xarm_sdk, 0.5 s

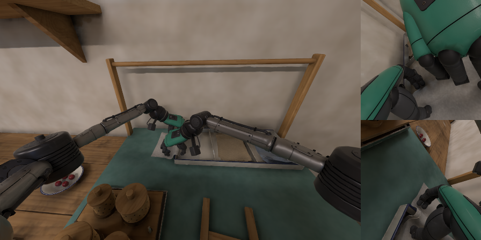R 536 141 18, 26 1 -97, -11 99 -2, 44, tips 15 17 124, 23 76 125, 7 76 125, -10 41 66, -21 39 60. L 656 146 19, 23 -7 -97, -20 97 -12, 43, tips 15 -18 124, 23 -76 126, 6 -76 126, -10 -40 66, -22 -39 59. Base. Head 13 24. Camera 146 20 429, 83 20 -52, 22 -98 -3
right.set_servo_cartesian([535.8, 141.2, 17.6, -179.1, 14.8, -173.5])
right.set_gripper_position(393)
right.move_thumb(14.9, 16.8, 123.8)
right.move_index(23.5, 76.0, 125.2)
right.move_middle(6.7, 76.2, 125.1)
right.move_ring(-9.6, 40.6, 65.8)
right.move_little(-21.3, 39.0, 59.7)
left.set_servo_cartesian([656.3, 145.8, 19.0, -172.9, 11.9, -167.1])
left.set_gripper_position(384)
left.move_thumb(14.9, -17.5, 124.3)
left.move_index(23.4, -75.7, 125.8)
left.move_middle(5.9, -76.2, 125.6)
left.move_ring(-9.8, -40.5, 65.8)
left.move_little(-21.7, -39.4, 59.1)
base.move(0.0, 0.0, 0.0)
head.move(12.5, 24.0)

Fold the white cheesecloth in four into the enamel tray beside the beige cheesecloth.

right.set_servo_cartesian([536.3, 140.3, 15.1, -178.9, 14.8, -173.4])
right.set_gripper_position(305)
right.move_thumb(14.8, 22.0, 124.3)
right.move_index(23.3, 69.9, 125.4)
right.move_middle(6.6, 69.4, 125.1)
right.move_ring(-9.7, 40.6, 65.9)
right.move_little(-21.1, 39.0, 60.1)
left.set_servo_cartesian([657.5, 147.2, 17.4, -172.8, 11.9, -167.1])
left.set_gripper_position(276)
left.move_thumb(15.0, -23.6, 124.3)
left.move_index(23.4, -66.6, 125.8)
left.move_middle(5.9, -68.1, 125.6)
left.move_ring(-9.8, -40.4, 65.6)
left.move_little(-21.3, -39.8, 58.3)
base.move(-0.1, 0.1, 0.0)
